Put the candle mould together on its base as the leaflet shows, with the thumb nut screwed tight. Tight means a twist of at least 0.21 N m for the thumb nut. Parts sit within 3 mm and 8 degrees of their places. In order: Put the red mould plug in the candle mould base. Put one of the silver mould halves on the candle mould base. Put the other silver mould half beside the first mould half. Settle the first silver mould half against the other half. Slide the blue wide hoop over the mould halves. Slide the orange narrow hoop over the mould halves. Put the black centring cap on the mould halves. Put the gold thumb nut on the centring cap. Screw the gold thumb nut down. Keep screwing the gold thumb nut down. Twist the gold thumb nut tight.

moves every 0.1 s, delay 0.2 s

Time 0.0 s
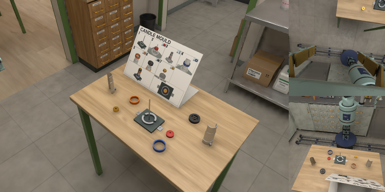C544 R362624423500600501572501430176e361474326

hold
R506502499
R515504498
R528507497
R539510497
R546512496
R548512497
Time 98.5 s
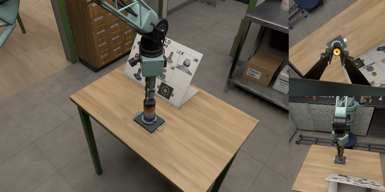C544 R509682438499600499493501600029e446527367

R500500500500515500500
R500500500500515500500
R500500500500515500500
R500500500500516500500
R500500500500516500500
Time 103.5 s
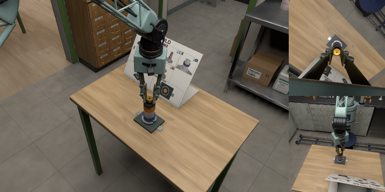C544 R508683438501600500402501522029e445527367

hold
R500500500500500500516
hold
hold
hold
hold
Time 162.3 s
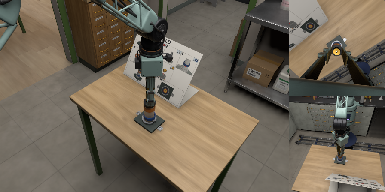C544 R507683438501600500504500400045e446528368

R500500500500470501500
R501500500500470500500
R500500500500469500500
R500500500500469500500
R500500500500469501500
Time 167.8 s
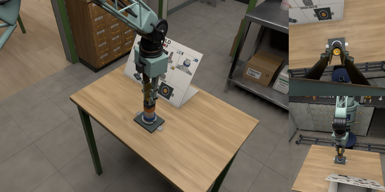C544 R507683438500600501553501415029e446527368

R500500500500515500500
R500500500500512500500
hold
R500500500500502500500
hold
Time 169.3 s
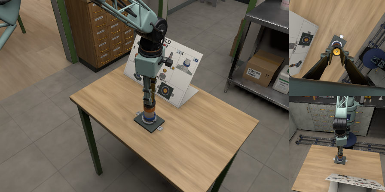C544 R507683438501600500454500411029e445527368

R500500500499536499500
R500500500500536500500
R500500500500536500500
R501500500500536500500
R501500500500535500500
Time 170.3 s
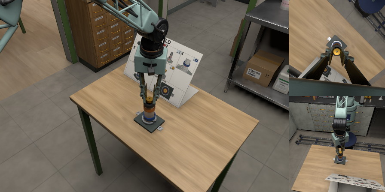C544 R508683439500600498402501518029e446528368

hold
R500500500500500500516
hold
hold
hold
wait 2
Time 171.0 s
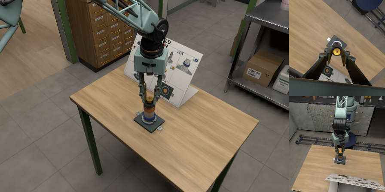C544 R508683439500600498403501525043e446528368

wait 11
R500500500500494500500
R500500500500482500500
R500500500500473500500
R500500500500469500500
R500500500500469500500
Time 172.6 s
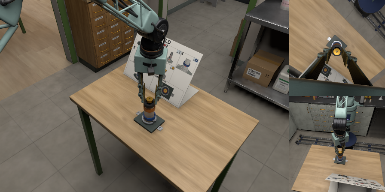C544 R508683439500600498401501513045e446528368

R500500500500469501500
R500500500500469501500
R500500500500469500500
R500500500500470500500
R500500500500470500500
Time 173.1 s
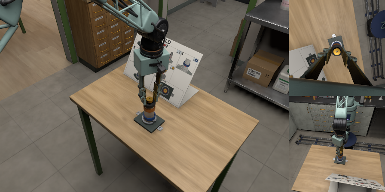C544 R508683439500600499407500462045e446528368

R500500500500469500500
R500500499500469500500
R500500500500469500500
R500500500500469501500
R500500500500470501500
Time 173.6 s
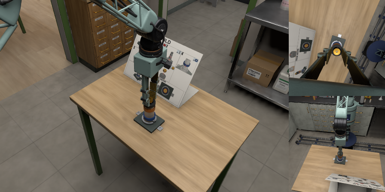C544 R507683438501600499448500414045e445528368

R500500500500470500500
R500500500500469500500
R499499500500469500500
R500500500500470500500
R500500500500470500500
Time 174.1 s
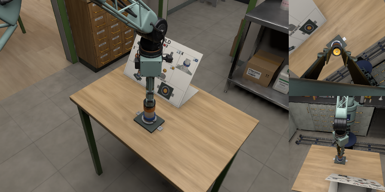C544 R507683438501600500504500400045e445528368

R500500500500469501500
R500500500500469501500
R501501501500469500500
R501500501500469500500
R500500500500470500500
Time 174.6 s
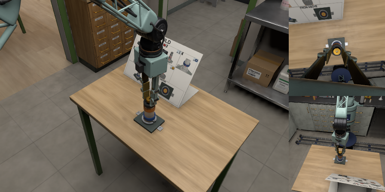C544 R507683438500600500558500419045e445528368

R500500500500470500500
R499500500501469500500
R500500500500475501500
R500500499500488500500
R501500500500497500500
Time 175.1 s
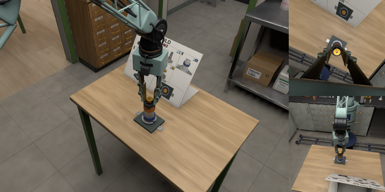C544 R508683438500600500591500459045e445527368

hold
R500500500
hold
hold
hold
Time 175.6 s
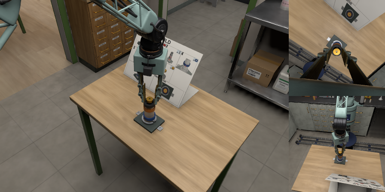C544 R508683437499600500597501475045e446527368

R500500500500500500460
R500500500500500500460
R500500500500500500460
hold
R500500500500500500465
hold
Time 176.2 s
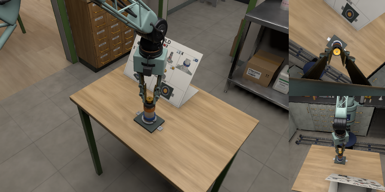C544 R508683437499600500597501475029e445527368

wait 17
R500500500500507500500
R500500500500521500500
R500500500500532500500
R500500500500536500500
R500500500500536500500
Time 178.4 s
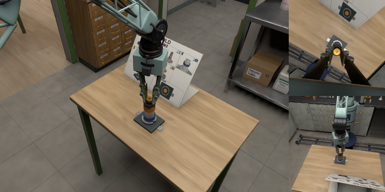C544 R508683437499600500592501461029e446527368

R500500500500536500500
R500500500500536499500
R500500500500536499500
R500500500500536500500
R500500500499536500500
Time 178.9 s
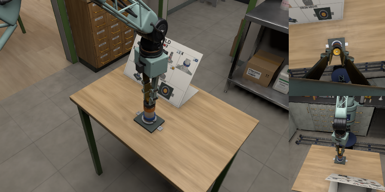C544 R507683438500600501548501412029e446527368

R500500500499536500500
R500500500500537499500
R500500500500537500500
R500500500500534500500
R500500500500524500500
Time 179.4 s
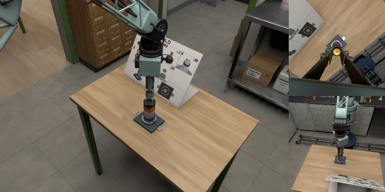C544 R507683438501600500482500402029e446528368

R500500500500516500500
R500500500500496500500
hold
hold
hold
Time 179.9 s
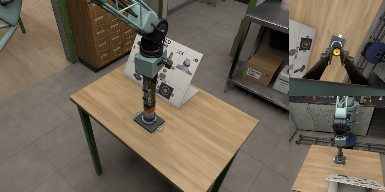C544 R508683438501600500451500413028e446528368

hold
R500500500500500500517
hold
hold
hold
hold
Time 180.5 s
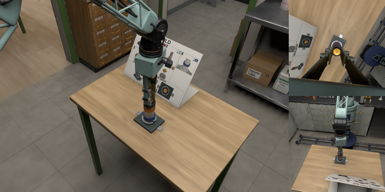C544 R507683438501600500454500411032e446528368

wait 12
R500500500500496500500
R500500500500485500500
R500500500500474500500
R500500500500469500500
R500500500500469500500
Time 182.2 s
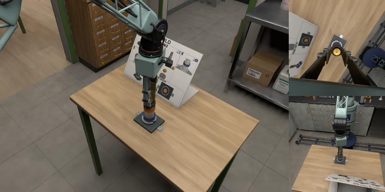C544 R507683438501600500463500407045e446528368

R500500500500469500500
R500500500500469501500
R500500500500469501500
R500500500500469500500
R500500500500473500500
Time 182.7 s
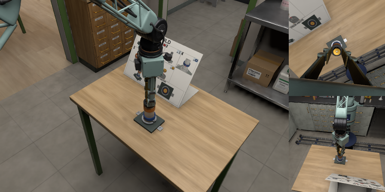C544 R507683438500600500520500402045e446528368

R500500500500485500500
hold
hold
hold
hold
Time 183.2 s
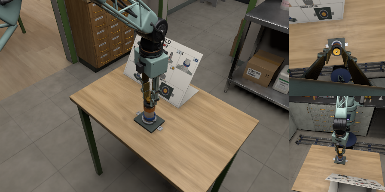C544 R508684438500600500554500416045e446528368

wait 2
R500500500500500500460
R500500500500500500460
R500500500500500500460
R500500500500500500468
hold
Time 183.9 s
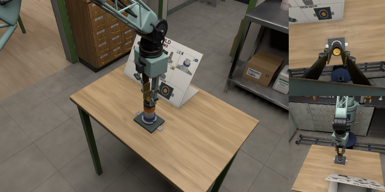C544 R507683438500600500554500416032e446528368

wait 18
R501500500500501500500
R501500500500505500500
R500500500500510500500
R500500500500500500500
hold
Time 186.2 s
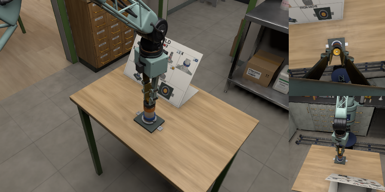C544 R507684438500600500552500415028e446528368

hold
hold
hold
R500500500500500500517
hold
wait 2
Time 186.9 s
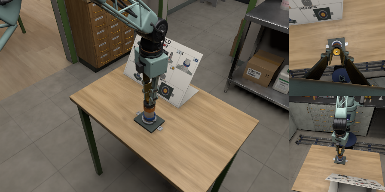C544 R507684438500600501552501415028e446528368

hold
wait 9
R500493500
R500484500500500500521
R500473500
R499468499500500500540
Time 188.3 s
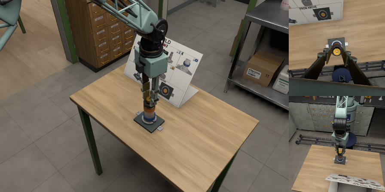C544 R508683438500600501552501415045e445527368

R492469494500500500538
R483472488500500500540
R479475485500500501532
R479475484499499501540
R480475483
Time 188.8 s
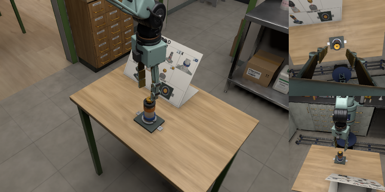C544 R505669436500600501552501415085e439517362

R479474483499500501533
R478475483
R479477485499500501535
R483481489
R488486492
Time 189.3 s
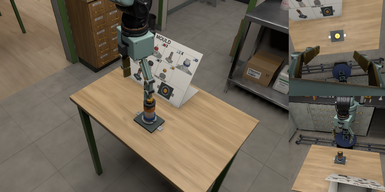C544 R494655427501600502552501415148e429503351

R494493496
hold
R500501500
hold
hold
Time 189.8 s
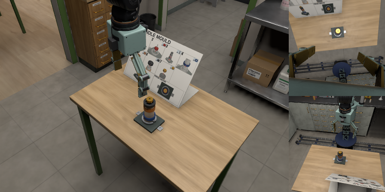C544 R487648423501600502553501415176e424498347

R500500500
hold
hold
hold
hold
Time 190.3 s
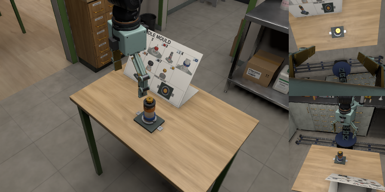C544 R487648423500600501552501415176e424498347

hold
hold
hold
hold
